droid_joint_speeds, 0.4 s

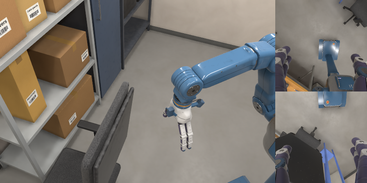R joints 162 0 79 0 -82 -90, 547 -225 452, 0 0 -100, 0 100 0, 126, tips 0 -75 146, 12 74 147, -12 74 147. L joints 153 0 40 0 -113 90, 552 225 593, -1 0 -100, 0 -100 0, 126, tips 0 75 145, 12 -74 147, -12 -74 147. Torso joints 806. Camera 894 182 1188, -29 -62 -73, -92 40 3

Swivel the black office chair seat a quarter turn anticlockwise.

[0.00, 0.00, 0.04, 0.00, 0.04, 0.00, 0.00, 0.000, 0.000, 0.000, 0.000, 0.000, 0.000, 0.000, 0.000, 0.000, 0.04, 0.00, 0.11, 0.00, 0.07, 0.00, 0.00, 0.000, 0.000, 0.000, 0.000, 0.000, 0.000, 0.000, 0.000, 0.000, 0.082]
